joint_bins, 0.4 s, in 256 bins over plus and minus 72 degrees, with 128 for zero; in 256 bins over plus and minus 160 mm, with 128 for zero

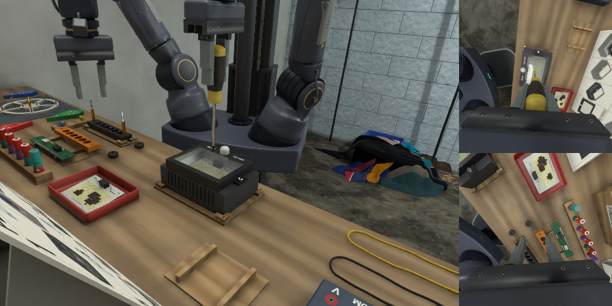R joints 26 16 44 96 -31 81 -22, 425 -227 971, 0 0 -100, 72 -69 0, 39. L joints -37 26 -13 73 -13 90 102, 460 85 1048, 0 0 -100, 97 -24 0, 29. Torso joints 404. Base. Camera 978 285 1163, -86 -27 -43, -32 94 5

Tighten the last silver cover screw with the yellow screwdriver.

128 128 128 128 128 128 128 91 109 135 118 127 136 127 206 0 128 128 128 128
